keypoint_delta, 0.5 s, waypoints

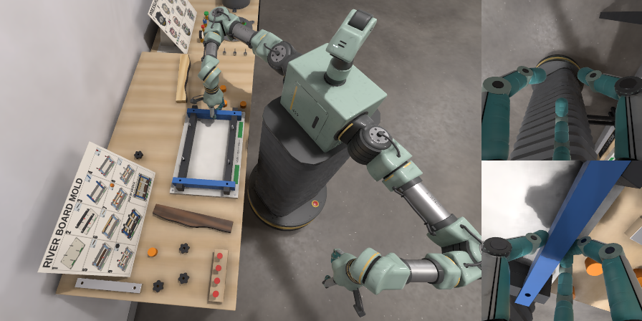R -134 952 717, -1 100 -3, 12 3 99, 15, tips 0 -26 146, 7 9 141, -3 9 143. L 286 835 15, 0 100 0, -85 0 -53, 45, tips 0 31 147, 26 -15 146, -26 -15 146. Base. Camera 1002, -1 90 43, 100 1 0

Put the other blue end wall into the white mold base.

R500500500499500489502500510t500493501i506503501m494504501 L500500500496500497503500502t500501500i500500500m500500500 B500500500
